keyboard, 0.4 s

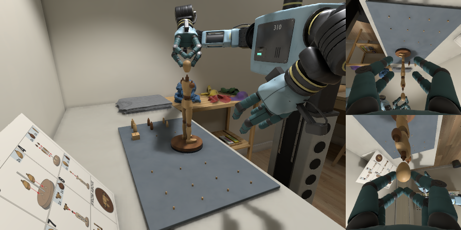R 48 39 670, 0 72 -70, 100 0 1, 23, tips 19 -19 131, 19 20 131, -19 7 127, -19 -7 127. L 177 160 406, -29 74 61, -91 0 -42, 41, tips 18 28 131, 19 -29 131, -19 -28 131, -19 28 131. Base. Camera 1165, -1 34 94, 100 2 0

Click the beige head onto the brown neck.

R> d1 f4 x15 thumb 0 -1 0 index 0 1 1 middle 0 1 1 ring 0 -1 1 L> x1
